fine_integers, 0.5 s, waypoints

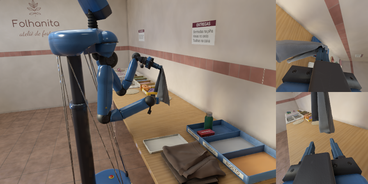R 460 -28 224, 53 80 -28, 83 -55 0, 53. L 563 110 455, 75 -52 -41, -3 -64 77, 2. Base. Camera -116 -1397 720, 29 92 -28, 95 -31 -4
45987,-2832,22410,-18817,-10106,-14163,5331,56318,11000,45465,20891,4141,9602,193,0,0,0

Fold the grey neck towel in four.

46409,-2478,22336,-17900,-10717,-13714,5031,56024,11849,45363,20202,704,7931,0,-3,-9,-1
